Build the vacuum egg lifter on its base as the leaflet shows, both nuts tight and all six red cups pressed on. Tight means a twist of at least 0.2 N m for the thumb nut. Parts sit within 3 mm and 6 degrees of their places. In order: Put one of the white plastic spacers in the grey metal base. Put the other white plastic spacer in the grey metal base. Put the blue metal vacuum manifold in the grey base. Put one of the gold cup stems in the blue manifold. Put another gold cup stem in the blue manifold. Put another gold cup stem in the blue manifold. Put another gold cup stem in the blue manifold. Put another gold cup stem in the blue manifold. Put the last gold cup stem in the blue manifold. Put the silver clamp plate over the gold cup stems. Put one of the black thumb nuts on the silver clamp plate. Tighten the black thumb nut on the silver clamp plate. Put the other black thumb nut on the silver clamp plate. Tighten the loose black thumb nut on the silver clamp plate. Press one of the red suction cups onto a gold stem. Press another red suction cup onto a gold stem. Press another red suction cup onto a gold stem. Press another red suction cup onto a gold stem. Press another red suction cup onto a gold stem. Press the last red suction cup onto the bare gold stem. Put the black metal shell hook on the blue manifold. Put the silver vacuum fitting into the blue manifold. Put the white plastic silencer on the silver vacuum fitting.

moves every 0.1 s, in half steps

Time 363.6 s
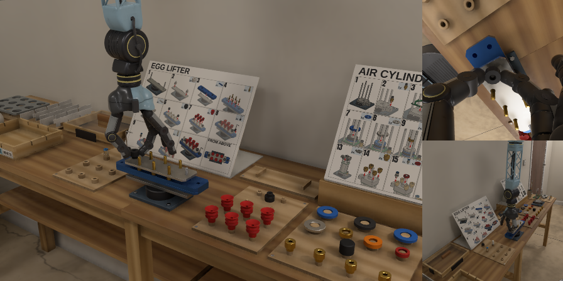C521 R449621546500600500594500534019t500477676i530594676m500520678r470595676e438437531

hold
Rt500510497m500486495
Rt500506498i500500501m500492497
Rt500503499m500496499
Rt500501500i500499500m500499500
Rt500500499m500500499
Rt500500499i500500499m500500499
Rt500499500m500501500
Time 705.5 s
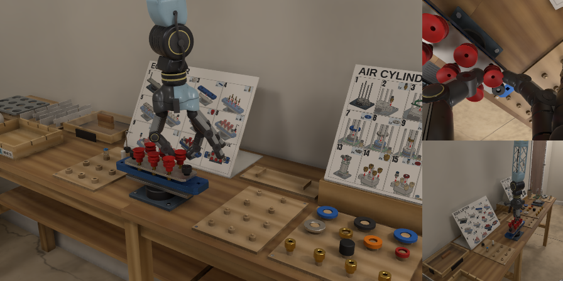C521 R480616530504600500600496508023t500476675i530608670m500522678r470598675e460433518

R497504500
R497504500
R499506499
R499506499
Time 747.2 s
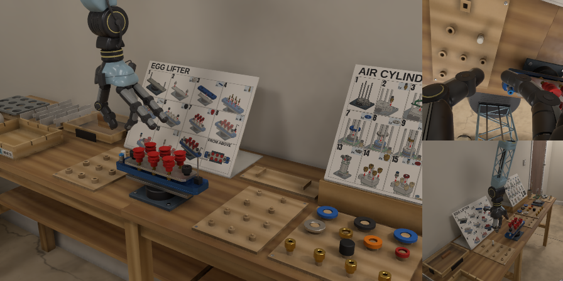C521 R436611571505600498591495459025t500475676i530625657m500523678r470625657e400435540

R499518520500466500500
R498522521501466501500
R498522521501466501500
R498520518500468500500
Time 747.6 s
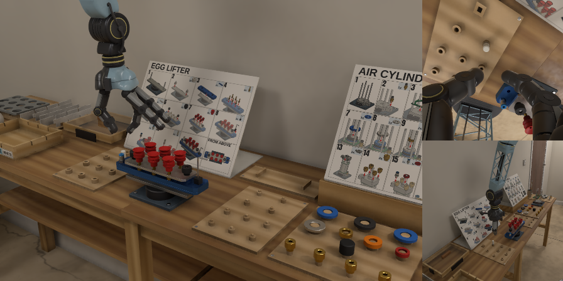C521 R436615576505600499599495484026t500474676i530625657m500524678r470625657e403439541

R496520520500468500500
R496520520500470500500
R498518518500472500500
R497518514501476501500
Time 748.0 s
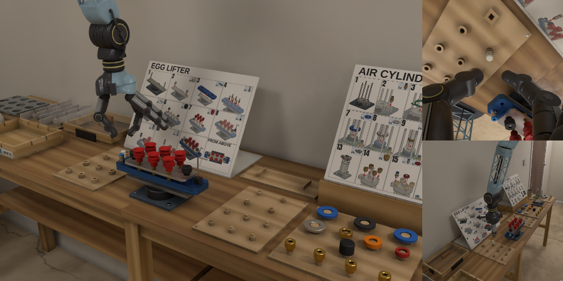C521 R435619580505600500600495506026t500474676i530625657m500524678r470625657e404444542

R498520513503480500500
R500526506501488499500
R500530503500496500500
R500530503
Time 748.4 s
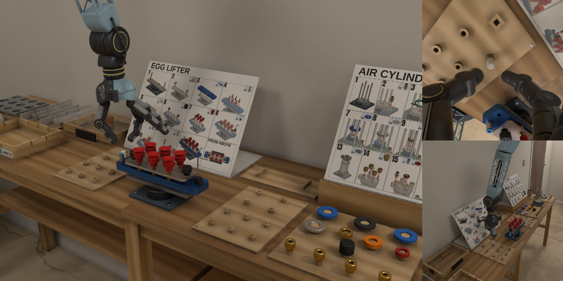C521 R435625581505600500599495513026t500474676i530625657m500524678r470625657e406449542

R501526499
R501520499
R500512500
R500508500
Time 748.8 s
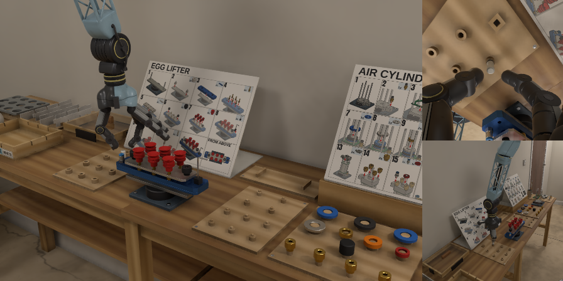C521 R435629581505600500599495513026t500474676i530625657m500524678r470625657e406454543

hold
hold
hold
R499504499
R499508499t500501500m500499500
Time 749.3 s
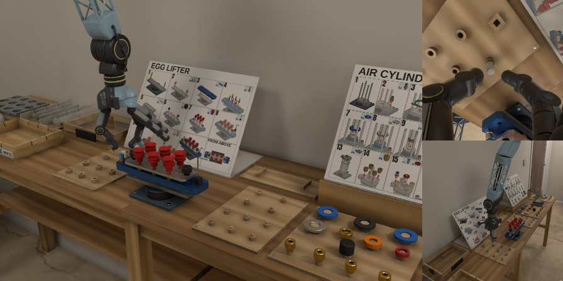C521 R435630581505600500599495513026t500474676i530625657m500524678r470625657e406454543

R497514497t500503499i500499501m500496499r500498501
R499516499t500502500i500500499m500499500r500499500
R499516499i500499500m500498500
R500516500t500504499i500497503m500494498r500498502
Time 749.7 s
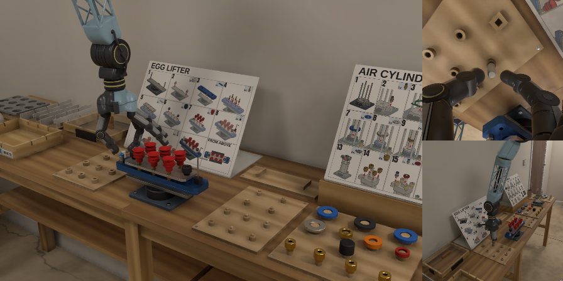C521 R435633581505600500599495513023t500476676i530623657m500522678r470623657e406457543

R499514499t500501500i500501499m500500501r500501500
R499510499t500499500m500501501
R500504500m500503501r500502499
Ri500503497
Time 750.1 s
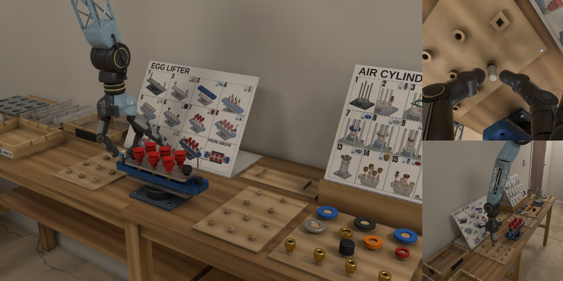C521 R435635581505600500599495513021t500477676i530620661m500521678r470625657e407459543

Ri500503497
Ri500503497r500501499
Rt500501500i500505495m500498500r500501499
Ri500506495m500497499
R500500500t500504499i500504497m500493498r500499501
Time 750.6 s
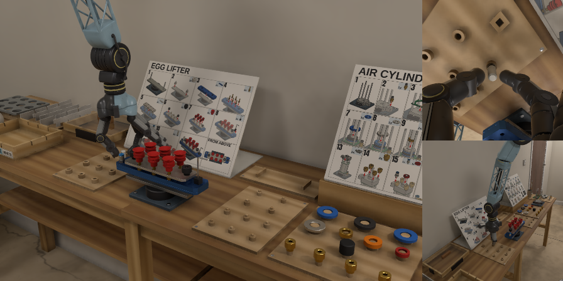C521 R435635581505600500599495513020t500476676i530620661m500520678r470623659e407459543

Rt500502500i500505495m500499500r500502498
Ri500502498m500498500r500501499
R499500499t500500501i500502498m500501501r500502498
Rt500503501m500497501
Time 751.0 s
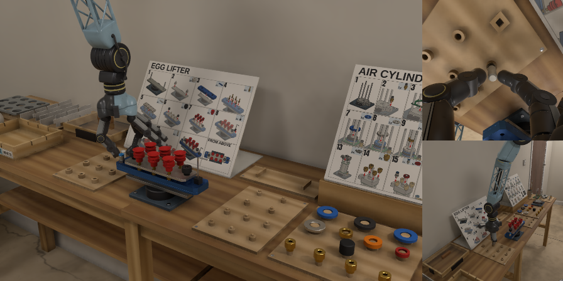C521 R434635581505600500599495513016t500478676i530624658m500517677r470622660e407459543

R500500500t500504500r500503497
Rt500505500m500495500
Rt500505500m500494500
Rt500502499m500495498r500503497
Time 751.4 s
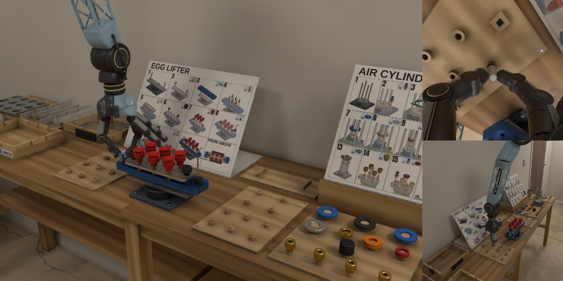C521 R434635581505600500599495513010t500482676i530624657m500515679r470621660e407459543

Rt500505498i500495504m500491496r500500499
Rt500507497i500493506m500488494r500496503
Ri500492506r500493505
Rt500509497i500492506m500488495r500494504
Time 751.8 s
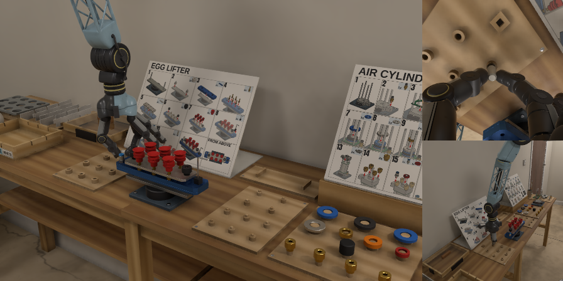C521 R434635581505600500599495513009t500482676i530618662m500514678r470613667e407460543

Ri500492506r500497502
Ri500492505
Rt500508497i500492505r500502499
R500496500i500492505
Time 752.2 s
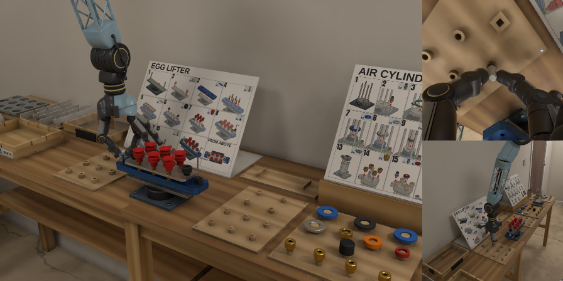C521 R434635581505600500599495513009t500482676i530608669m500514678r470606672e407460543

R499492499i500492505
R500484497i500492504
R501480499i500493503
R501474499
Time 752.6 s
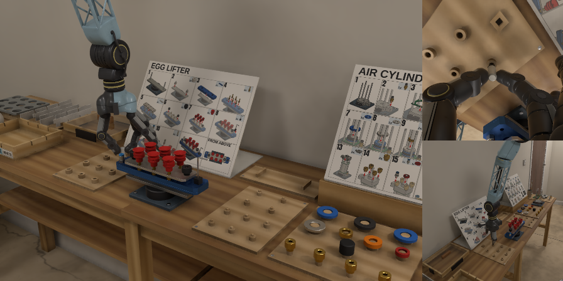C521 R434633581505600501599495513009t500482676i530599674m500514678r470608670e407457543

R501468499i500497502
R501460499
R502456496
R502450493
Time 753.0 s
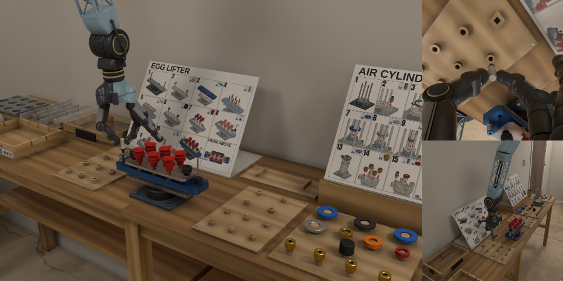C521 R435624580505600501599495513009t500482676i530595676m500514678r470608670e406449542

R503448486
R506448478
R513454466
R517468454
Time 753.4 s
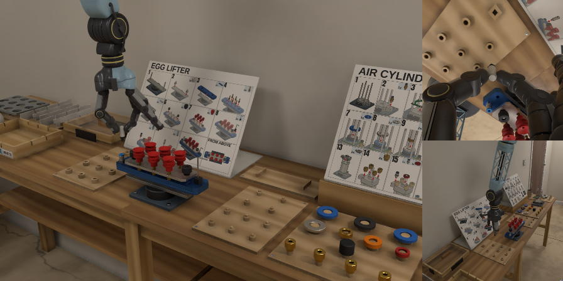C521 R436614575505600501599495513009t500482676i530595677m500514678r470608670e408437540

R522482444
R523490443
R522494444
R519496450
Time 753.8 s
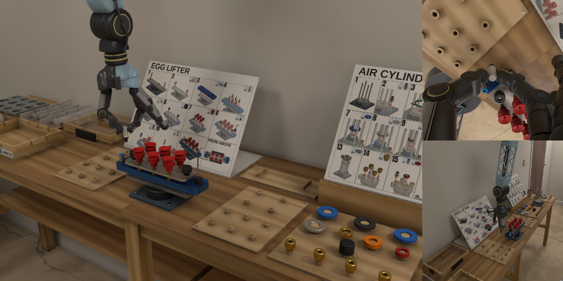C521 R441611564505600501599495513009t500482676i530595677m500514678r470608670e416431537

R517498454
R513504464
R508510473
R505516485
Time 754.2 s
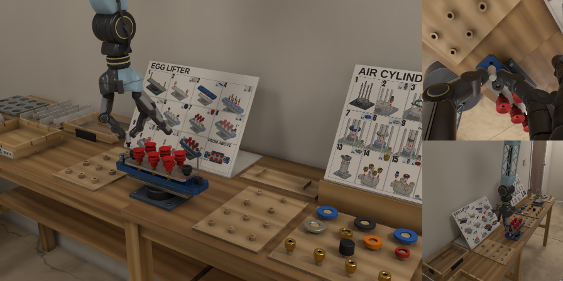C521 R443612556505600501599495513008t500482676i530595677m500514678r470608670e423430535

R503518489
R502514493
R500510497
hold
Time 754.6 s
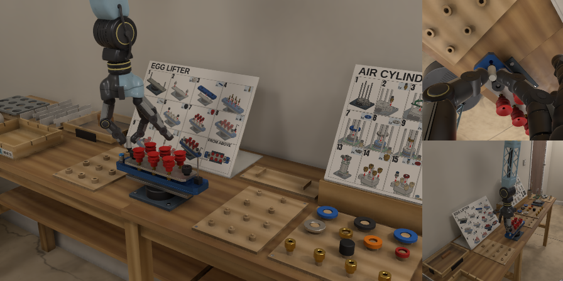C521 R444615554505600500599495513008t500482676i530595677m500514678r470608670e425433535

hold
R500500500
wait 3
R500500500
R500504500
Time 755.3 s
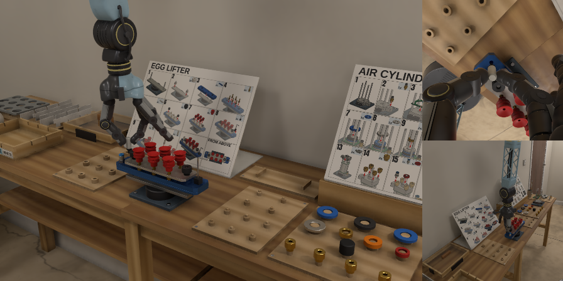C521 R444615554505600500599495513008t500482676i530595677m500514678r470608670e425433535

R500508500
R500510500
R500510500
R500510497
